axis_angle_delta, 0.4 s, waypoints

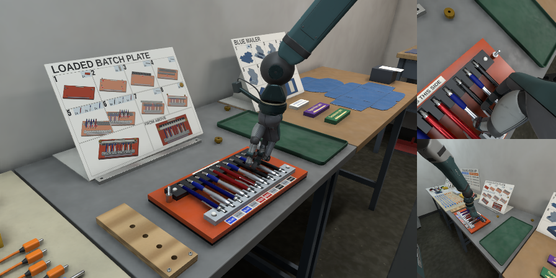R 298 -461 60, 60 -1 -80, -80 1 -60, 8, tips 15 30 124, 15 62 125, 6 44 74. Base. Camera 930 -78 460, -69 -58 -42, -66 75 5

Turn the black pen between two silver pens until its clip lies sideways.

position: -0.2 0.0 0.4; rotation: -0.05 -0.01 -1.00 0.5; gripper: 0.8; thumb: 0.0 0.0 0.0; index: 0.0 0.2 0.0; middle: 0.0 0.0 0.0
base: 0.0 0.0 0.0
